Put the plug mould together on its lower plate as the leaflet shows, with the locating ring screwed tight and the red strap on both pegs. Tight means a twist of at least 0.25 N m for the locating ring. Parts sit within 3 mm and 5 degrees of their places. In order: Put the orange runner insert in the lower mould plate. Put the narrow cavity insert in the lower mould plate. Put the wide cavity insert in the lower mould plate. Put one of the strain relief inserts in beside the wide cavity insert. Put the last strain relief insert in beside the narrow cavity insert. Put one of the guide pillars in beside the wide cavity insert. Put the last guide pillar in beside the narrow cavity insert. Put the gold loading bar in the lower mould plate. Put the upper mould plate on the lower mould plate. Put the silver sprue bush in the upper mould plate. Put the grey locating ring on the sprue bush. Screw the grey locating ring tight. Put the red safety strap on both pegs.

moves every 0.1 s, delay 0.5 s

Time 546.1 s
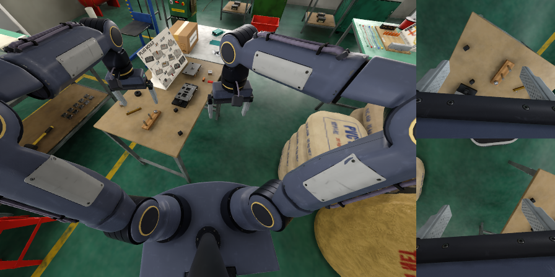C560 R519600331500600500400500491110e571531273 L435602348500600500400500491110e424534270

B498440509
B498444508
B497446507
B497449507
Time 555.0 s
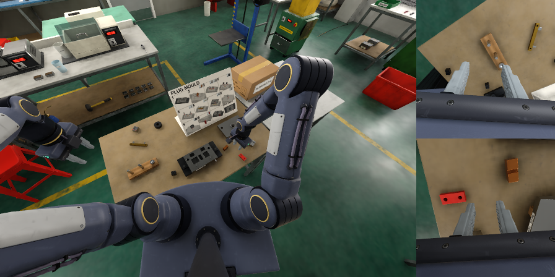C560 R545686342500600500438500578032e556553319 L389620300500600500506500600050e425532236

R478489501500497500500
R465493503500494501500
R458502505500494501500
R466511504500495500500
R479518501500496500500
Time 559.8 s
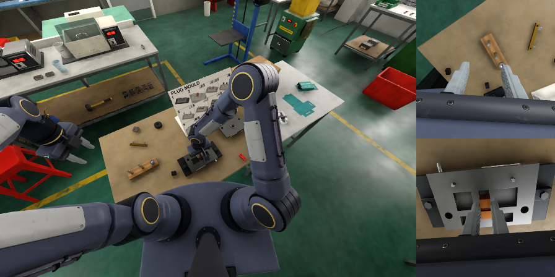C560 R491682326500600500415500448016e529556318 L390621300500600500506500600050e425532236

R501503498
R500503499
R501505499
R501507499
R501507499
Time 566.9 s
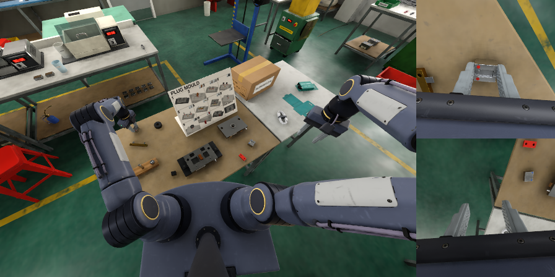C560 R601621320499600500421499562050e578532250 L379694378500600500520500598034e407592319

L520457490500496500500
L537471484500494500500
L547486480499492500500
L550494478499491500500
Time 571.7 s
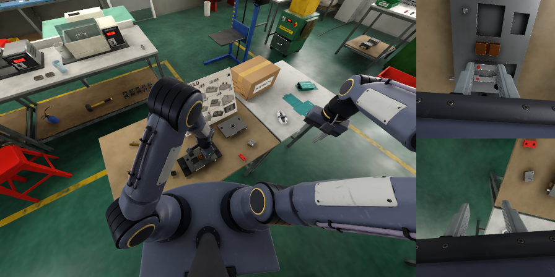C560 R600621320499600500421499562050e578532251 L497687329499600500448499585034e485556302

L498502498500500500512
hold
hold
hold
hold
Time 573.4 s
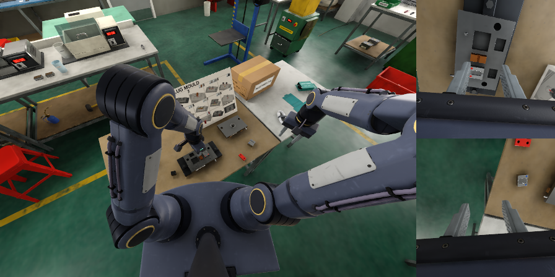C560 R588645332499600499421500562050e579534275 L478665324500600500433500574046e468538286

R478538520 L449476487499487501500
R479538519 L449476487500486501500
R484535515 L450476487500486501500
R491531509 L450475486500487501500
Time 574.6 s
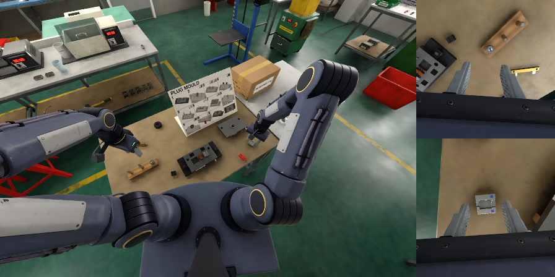C560 R569686351499600500421500562050e571556318 L418635308501600500403501525046e410538238

L477488492500493501500
L490494496
hold
hold
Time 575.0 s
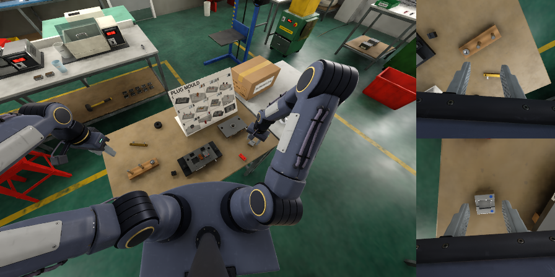C560 R569686351499600500421499562050e571556318 L397624303501600500400501504046e403545226

hold
L500499499
L501499499
hold
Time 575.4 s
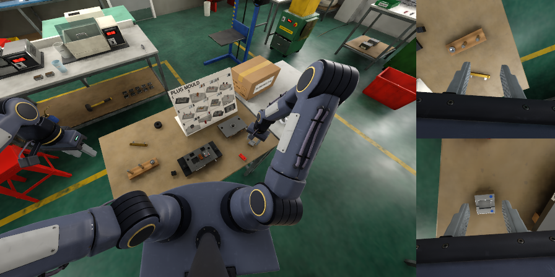C560 R569686351499600500421500562050e571556318 L389620300501600500400501496046e404545225

hold
L501499499
hold
R500501499
R502508500500500499500
R503514500
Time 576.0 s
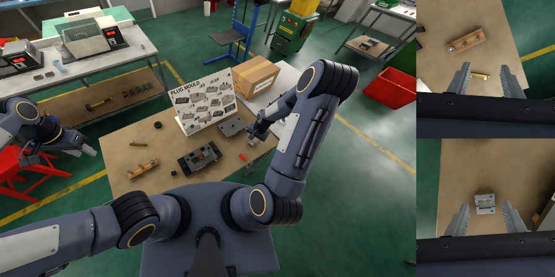C560 R569686351499600500421500562050e571556318 L389620300500600500400500496046e404545225

R502516500
R501514499
R500508498
hold
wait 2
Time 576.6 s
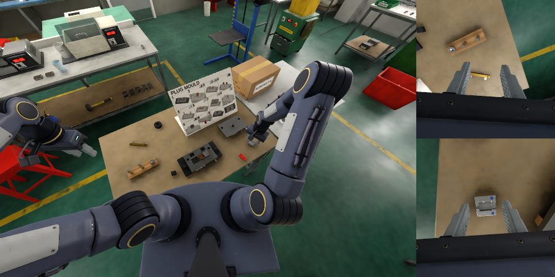C560 R570691351500600500421500562050e571560321 L389620300500600500400500496046e404545225

R501499500500500500475
hold
hold
R500500499
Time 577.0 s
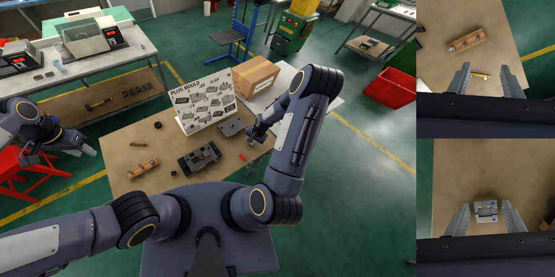C560 R570693351500600500421500562050e571561323 L389620300500600500400500496046e404545225

hold
hold
R500498499
R500487499
R498474499500499500500
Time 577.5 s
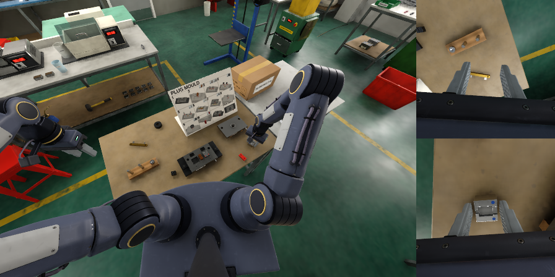C560 R570693351500600500421500562034e571561323 L389620300500600500400500496046e404545225

R488466499500493500500e500477480
R477465500500485500500e496478480
R465475501500478500500
R455488501500472500500
R452495500500469500500
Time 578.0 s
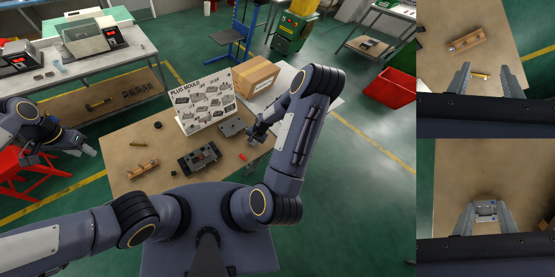C560 R570687351500600500421500561034e570557319 L389620300500600500400500496046e404545225

R452496499500469501500
R451496500500469501500
R449495501500468500500
R451495501500469500500
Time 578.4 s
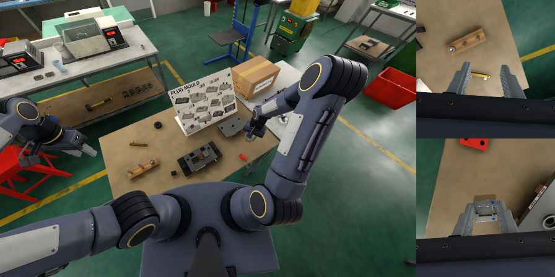C560 R555677352501600500406501533034e566550314 L389620300500600500400500496046e404545225

R450496500500469501500
R451496500500470501500
R451496500500469500500
R453497501501469500500
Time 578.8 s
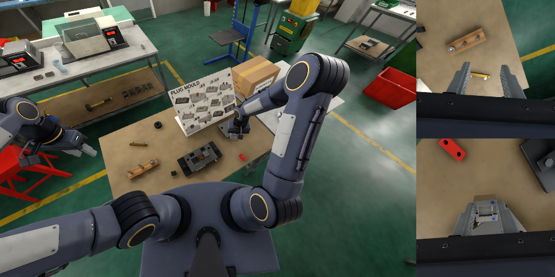C560 R533676352501600500401501485034e557551317 L389620300500600500400500496046e404545225

R454497501501470501500
R461497500500475501500
R472498499500482500500
R486499499500490500500
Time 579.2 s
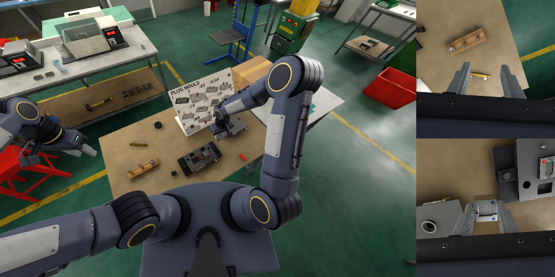C560 R511674352501600499419500442034e548555320 L389620300500600500400500496046e404545225

R497499499
hold
hold
hold
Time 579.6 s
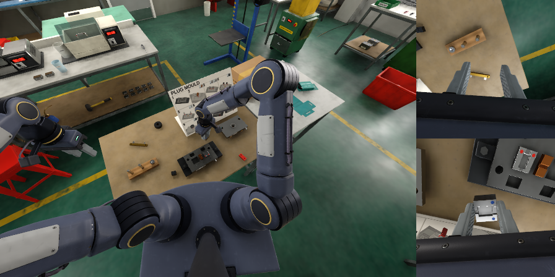C560 R494674353501600500446500416034e541559323 L389620300500600500400500496046e404545225

hold
hold
R502498499
hold
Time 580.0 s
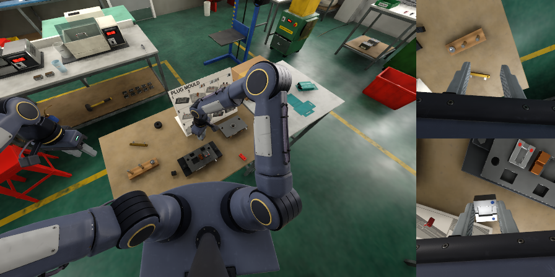C560 R493674353500600500449500414034e540560324 L389620300501600500400501496046e404545225

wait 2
B499497502
B494489507
B487478513
B481467519
B477458525
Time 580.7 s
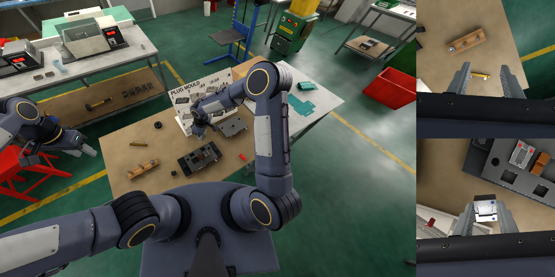C560 R493674353500600500449500414034e540559324 L389620300500600500400500496046e404545225

B473451529
B472448531
B471446532
B472450530
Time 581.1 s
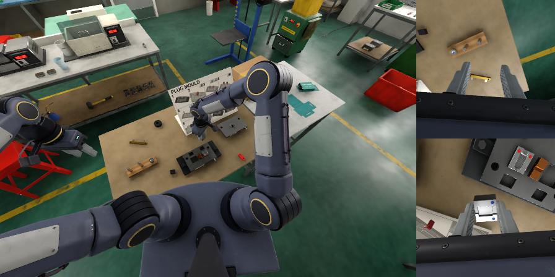C560 R494674352501600500449500414034e543559322 L390620300501600500400501496046e407545222

B475455528
R499499500 B479462524
B484471518
B489481511
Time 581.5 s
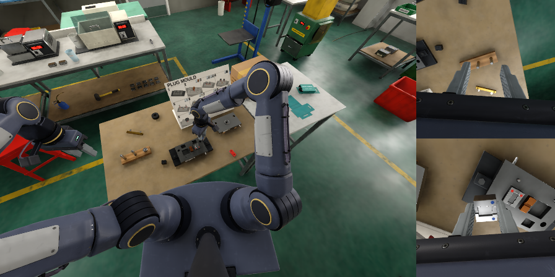C560 R493674353500600500449500414034e543559323 L389620300500600500400500496046e407545222

hold
hold
hold
hold
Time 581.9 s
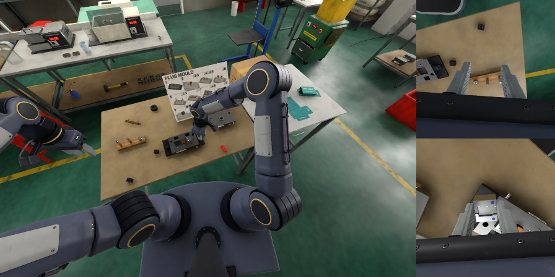C560 R493674353500600500449500414034e539560324 L389620301500600500400500496046e403545225

hold
R487499499500491500500
R471500500500481500500
R458501500500473500500
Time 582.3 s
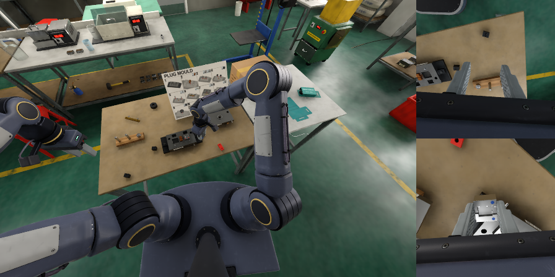C560 R493674353500600500449500414034e540560324 L389620300500600500400500496046e404545225

R452501499501469501500
R449501499501468501500
R449502499500468501500
R453507498500470501500
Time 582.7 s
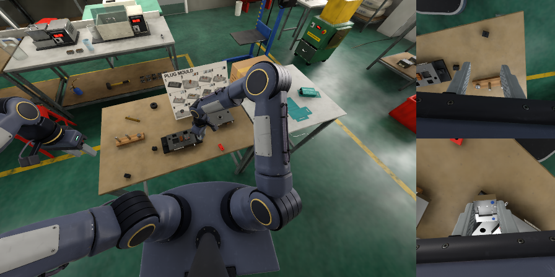C560 R487674353501600499461500408034e537562325 L389620300500600500400500496046e404545225

R459512498500474501500
R478515499501485500500
R494515500
R501508499
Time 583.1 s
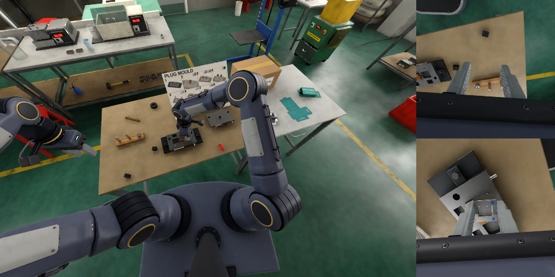C560 R465675353500600500509500400034e525572328 L389620300500600500400500496046e404545225

R502501499
hold
hold
R501499500
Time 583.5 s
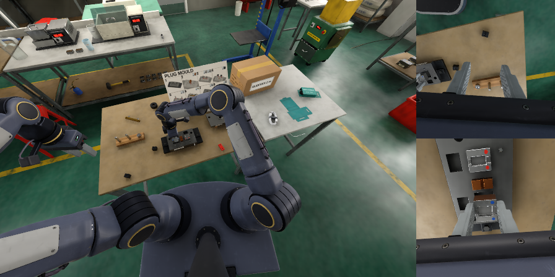C560 R453681352501600500533500406034e516582329 L389620300500600500400500496046e404545225

R500500501500499500500
R500501501
R501502500
R501503499
R501503499
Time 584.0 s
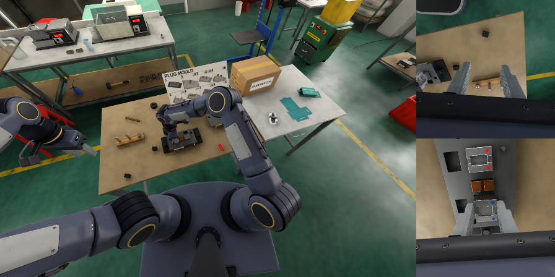C560 R453682352500600500533500406034e516582329 L389620300501600500400501496046e404545225

R501506500
R501507500
hold
hold
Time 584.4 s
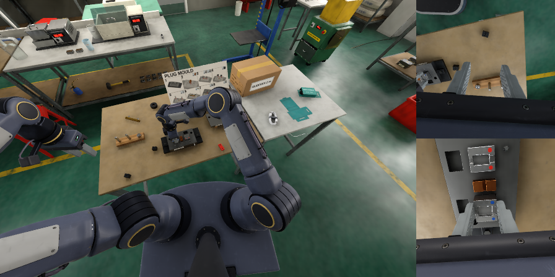C560 R453684353500600500534500406034e515583329 L389620300500600500400500496046e404545225

R501499500
hold
R501500500500500500524 L501499499500500500496
hold
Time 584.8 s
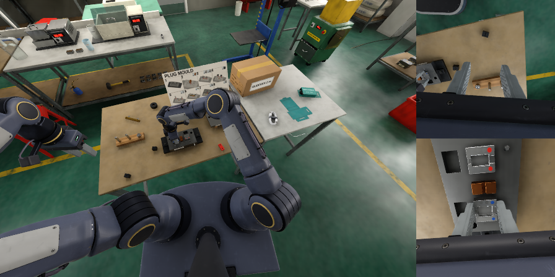C560 R453686353501600500534500406034e515585329 L389620300500600500400501496046e404545225

hold
L501499499500500500506
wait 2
R502496499 L503501500
R504484498500501500500 L507511507
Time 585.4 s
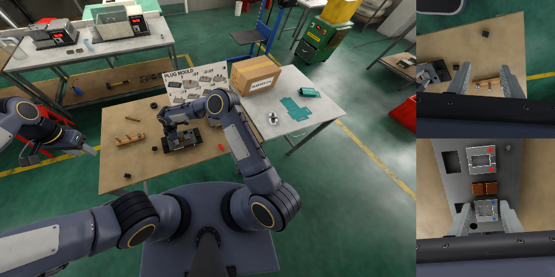C560 R453686353500600500534500406058e514585329 L389620300501600500400501496042e404545225

R508473497500503500500 L512521514
R517475496500507500500 L514523516
R525483494500510500500 L513522515e508489529
R528486494500511500500 L512521515e496499523
R532485493500512500500 L513525517e474515517
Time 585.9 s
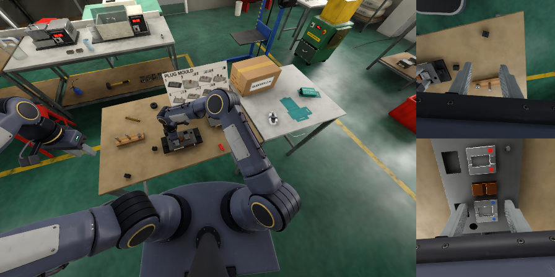C560 R454684353501600500533500406058e516583329 L390623302501600500400501496042e405544227

R539483491500515500500 L516531520e459527519
R545483489500518500500 L519534523e459531528
R549482489499519500500 L522536527
R551481489499520500500 L523537529
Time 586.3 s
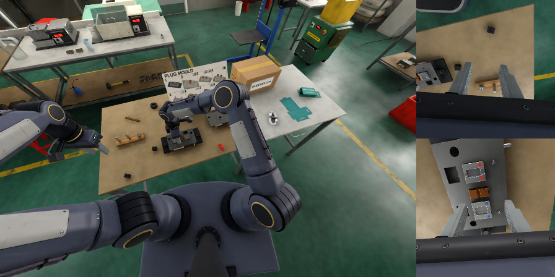C560 R461676351501600500523500403058e523572327 L395632308501600499400501496042e407540239

R549480489500520500500e536475483 L522537528501500501500e475537543
R549479489500520500500 L522538527e474547542
R549479489499519500500 L521538527e474558539
R549479488499520499500 L520538527e478564537
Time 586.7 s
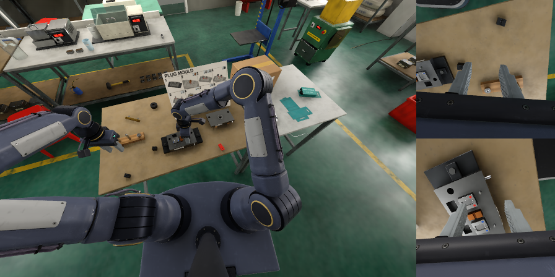C560 R482668347500600500494500400058e538559323 L403649320501600499400501496042e390553252

R548479487499520499500 L520537527e486566536
R550479488500520500500 L519537524e493560531
R550479489500520500500 L513532515e499541521
R549479489499519500500 L506522506
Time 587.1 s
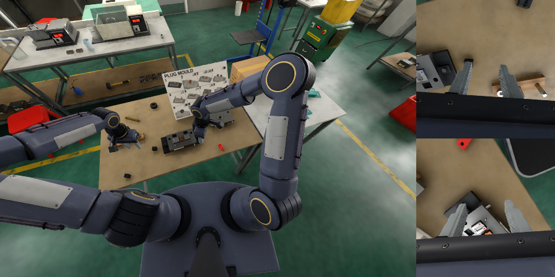C560 R503659342499600500465500406058e554548313 L412666332500600500400500496042e378574270

R549480490499519500500 L502510501
R549481489500519499500
R550481488500520499500
R549481488500520500500
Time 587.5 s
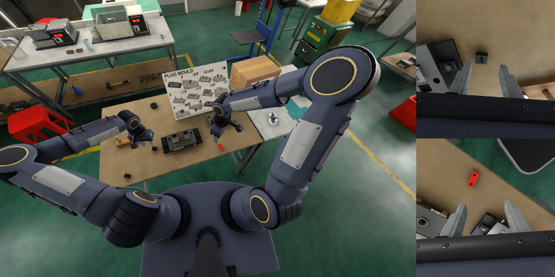C560 R524650337500600500438500422058e568539297 L419683342500600500400500496042e374598283

R549482488500520500500 L500499500
R549482488499520499500
R550481488499520499500
R549481489500519500500
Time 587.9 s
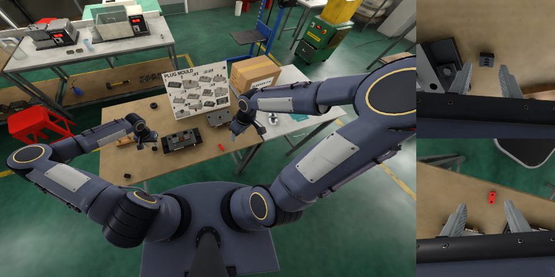C560 R546641333500600500417500444058e577534279 L420685342500600500400500496042e374600284

R549480489500519500500
R551480489500520499500
R550480488500520499500
R546482488500518499500
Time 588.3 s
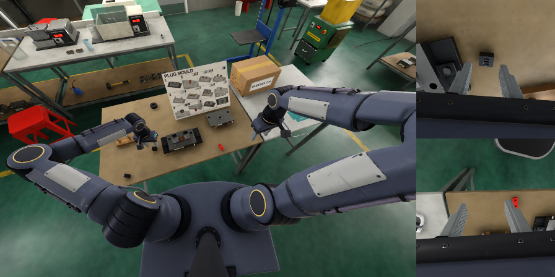C560 R565634329500600500405499468058e579532263 L419685343500600500400500496042e374600284

R537486489499515500500
R526491492499510500500
R513496496500505499500
hold
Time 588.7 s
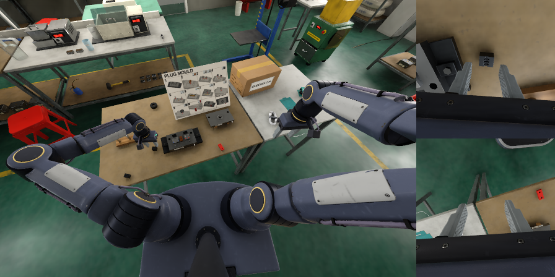C560 R589624324499600500400499502058e578532254 L419685343500600500400500496042e374600284

R500499499
hold
L500502498
L500510498
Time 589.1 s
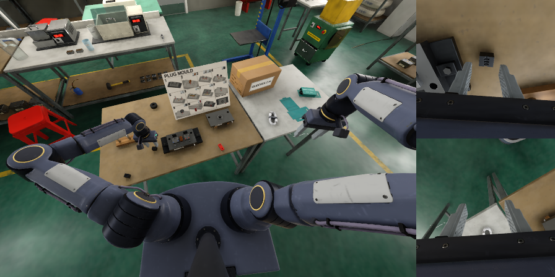C560 R601620321499600500402499518058e577532252 L419685343500600500400500496042e374600284

R500500499 L500516498500501500500
L500517498
L500513499
L500506499
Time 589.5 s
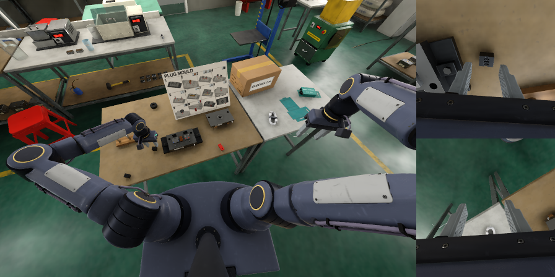C560 R601620321500600500402500518058e577532252 L419686343500600500400500496042e374600284

hold
hold
L500500499500500500475
hold
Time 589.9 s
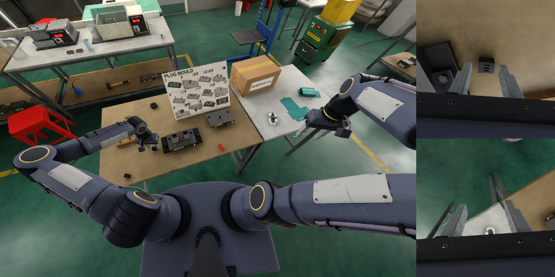C560 R601620321500600500402500518058e577532252 L419693342500600500400500497042e374605285

hold
hold
hold
hold
L500495500
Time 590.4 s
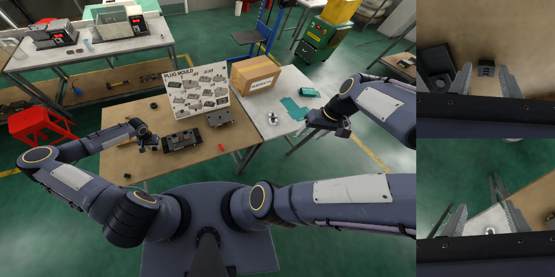C560 R601620321500600500402500518058e577532252 L419693342500600500400500497042e374605285

L500485500
L501473502
L501464507
L503464514500499500500
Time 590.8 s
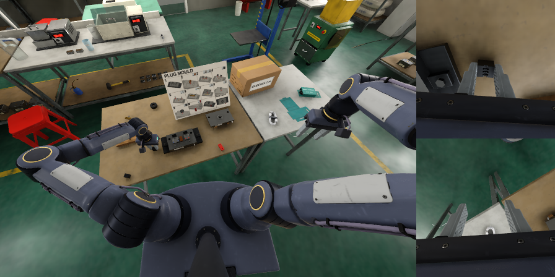C560 R601620321500600500402500518058e577532252 L419693342500600500400500497025e374605285

L506471525
L514481525500499500500e510507521
L528490507500499500500e505524516
L534496491e503533512
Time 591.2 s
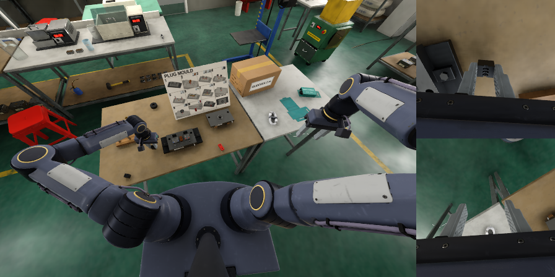C560 R601620321500600500402500518058e577532252 L419685343500600500400500497025e375599285

L529498487e503531509
L519499490e502522505
L509499494e500512501
hold
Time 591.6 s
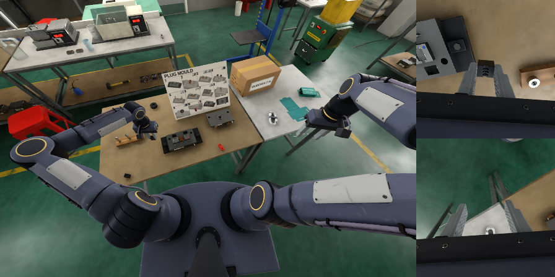C560 R601620321500600500402500518058e577532252 L424674352500600500400500495025e378601291

hold
hold
hold
hold
